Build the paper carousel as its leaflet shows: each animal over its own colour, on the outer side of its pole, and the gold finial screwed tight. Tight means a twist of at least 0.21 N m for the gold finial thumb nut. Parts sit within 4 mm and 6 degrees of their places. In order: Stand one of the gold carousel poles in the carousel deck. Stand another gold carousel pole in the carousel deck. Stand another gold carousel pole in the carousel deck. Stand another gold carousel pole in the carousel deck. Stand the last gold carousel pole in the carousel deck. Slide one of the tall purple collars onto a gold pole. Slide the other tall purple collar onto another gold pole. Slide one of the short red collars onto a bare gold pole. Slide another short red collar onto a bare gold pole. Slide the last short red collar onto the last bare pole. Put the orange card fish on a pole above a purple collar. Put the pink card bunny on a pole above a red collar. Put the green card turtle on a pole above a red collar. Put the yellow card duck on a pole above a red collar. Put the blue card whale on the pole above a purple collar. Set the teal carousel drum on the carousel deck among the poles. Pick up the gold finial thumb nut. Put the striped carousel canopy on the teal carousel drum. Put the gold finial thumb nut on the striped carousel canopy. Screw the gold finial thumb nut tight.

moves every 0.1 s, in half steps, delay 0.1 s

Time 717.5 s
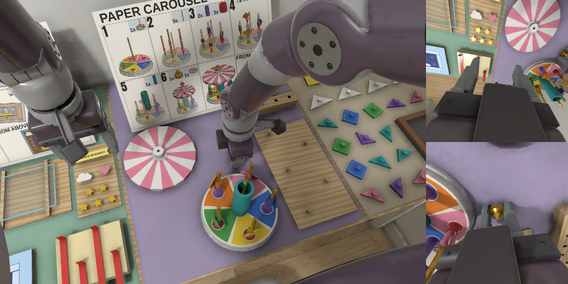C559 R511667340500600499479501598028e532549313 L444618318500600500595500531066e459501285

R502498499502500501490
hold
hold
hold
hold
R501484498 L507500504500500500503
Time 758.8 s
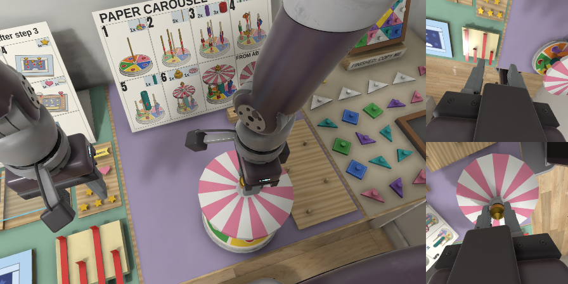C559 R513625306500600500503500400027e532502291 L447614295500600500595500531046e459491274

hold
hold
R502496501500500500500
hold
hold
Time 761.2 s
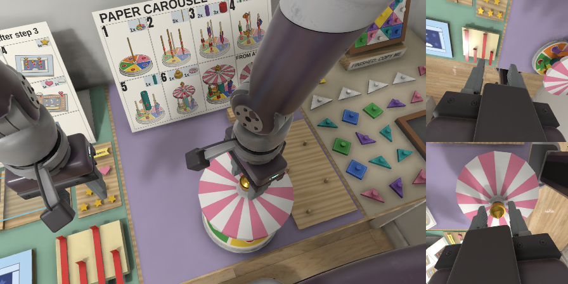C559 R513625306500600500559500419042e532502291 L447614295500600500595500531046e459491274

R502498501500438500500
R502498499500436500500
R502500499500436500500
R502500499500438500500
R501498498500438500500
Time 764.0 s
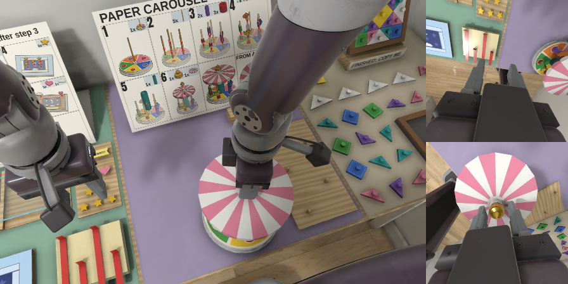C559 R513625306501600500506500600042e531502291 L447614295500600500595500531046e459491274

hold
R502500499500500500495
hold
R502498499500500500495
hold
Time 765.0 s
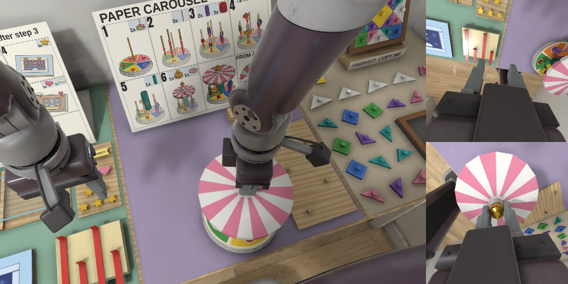C559 R513625306501600499506501600027e531502291 L447614295500600500595500531046e459491274

R502498499
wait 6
R501498498
hold
hold
hold
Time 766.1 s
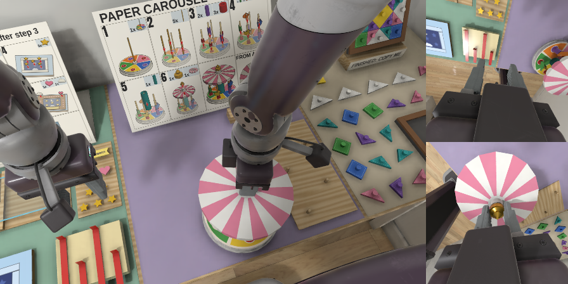C559 R513625306501600500507500600027e531502291 L447614295500600500595500531046e459491274

hold
R502498499
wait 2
R502498499499516502500
R501498498499546502500
R501498498500572500500
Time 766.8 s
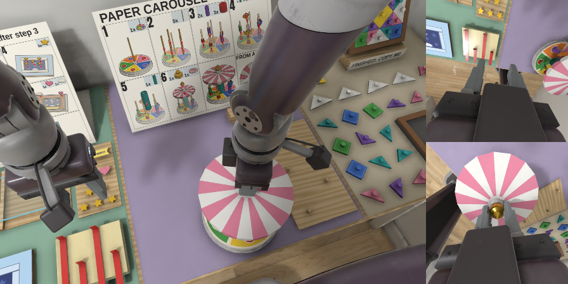C559 R513625306500600500515500599027e531502291 L447614295500600500595500531046e459491274

R501498498500580500500
R501498498500582500500
R501498498500582500500
R500498500500582500500
R500498500500582500500
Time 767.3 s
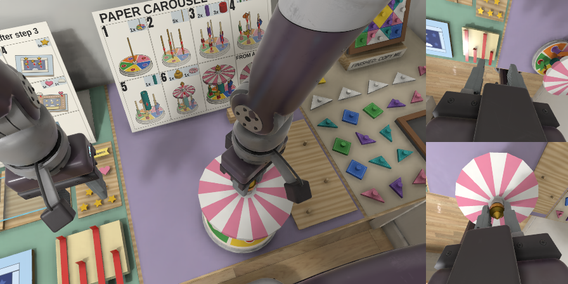C559 R513625306500600499582500558027e531502291 L447614295500600500595500531046e459491274

R502498501500582500500
R502498501502582501500
R502498499502582501500
R502498499502580501500
R502498501500580500500
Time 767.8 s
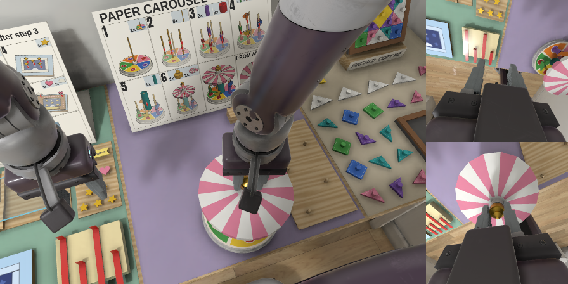C559 R513625306500600500599500487027e531502291 L447614295500600500595500531046e459491274

R502498499500582500500
R502498499500582500500
R502498499502582501500
R502498499500582500500
R502498499500582500500
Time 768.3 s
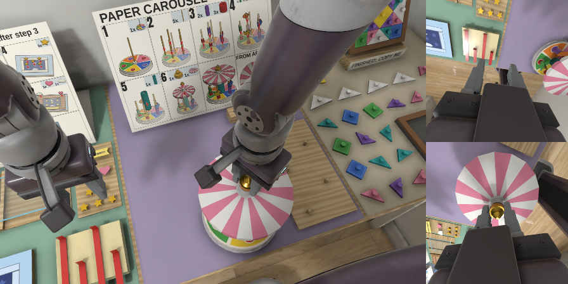C559 R513625306500600500563500423027e531502292 L447614295500600500595500531046e459491274

R502498499500582500500
R502498499500582500500
R502496499500582500500
R502496499500566500500
R502496499500536500500
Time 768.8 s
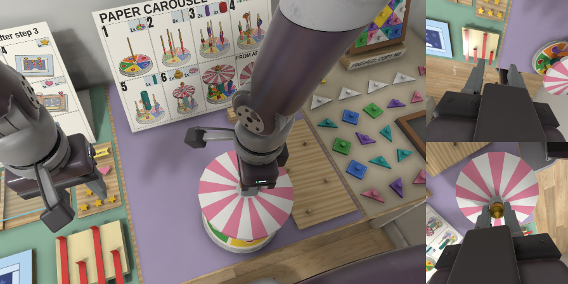C559 R513625306500600500502500400027e531502292 L447614295500600500595500531046e459491274

hold
hold
R502498499500500500515
hold
hold
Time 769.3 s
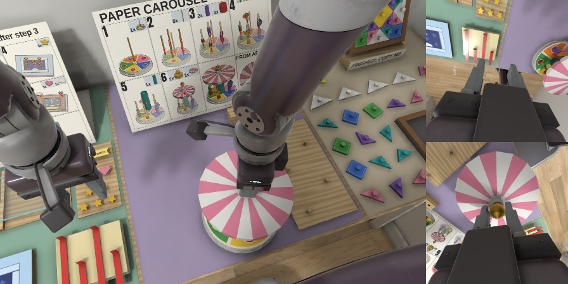C559 R513625306500600500493500400042e531502292 L447614295500600500595500531046e459491274

hold
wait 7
R502498499500488500500
R502498499500464500500
R501498498500444500500
R501500498500438500500
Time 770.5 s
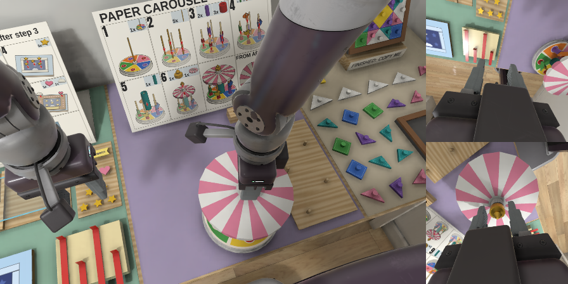C559 R513625306500600500510500400042e531502291 L447614295500600500595500531046e459491274

R502500499500436500500
R502498499499436502500
R502498499499438502500
R502498499500438500500
R502498499500436500500
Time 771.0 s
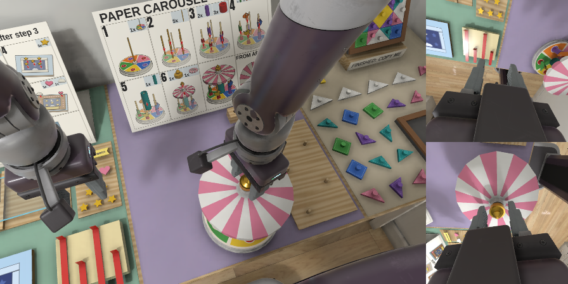C559 R513625306499600500563500422042e531502292 L447614295500600500595500531046e459491274

R502498499500436500500
R502500499500436500500
R501500498500438500500
R502498499500438500500
R502498499500436500500
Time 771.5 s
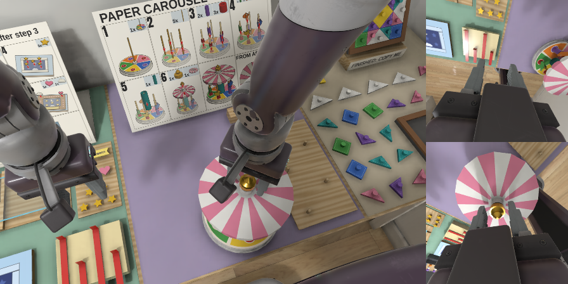C559 R513625306500600500595500469042e531502292 L447614295500600500595500531046e459491274

R503498497500436500500
R503498497500436500500
R502498499500438500500
R502500501500438500500
R502500501500436500500
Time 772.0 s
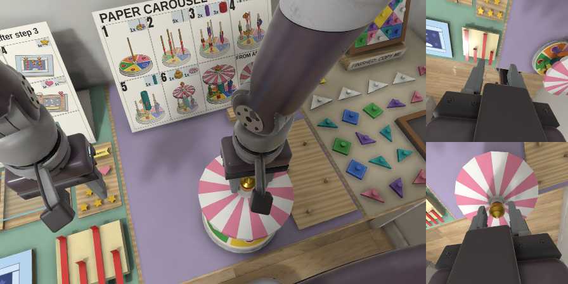C559 R513625306500600499598500521042e531502291 L447614295500600500595500531046e459491274

R502498499500436500500
R502498499500438500500
R501498498500438500500
R501498498500436500500
R501498498500436500500
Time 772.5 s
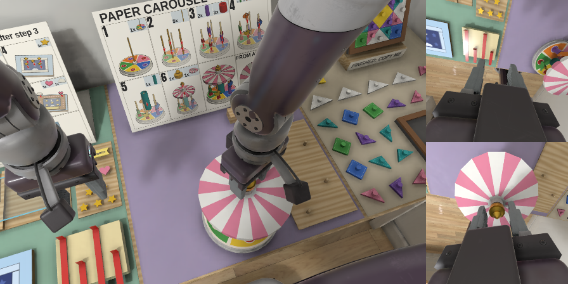C559 R513625306501600499570500571042e531502291 L447614295500600500595500531046e459491274

R502500499500438500500
R502500499500438500500
R502498501500436500500
R502498501500448500500
R502498499500474500500
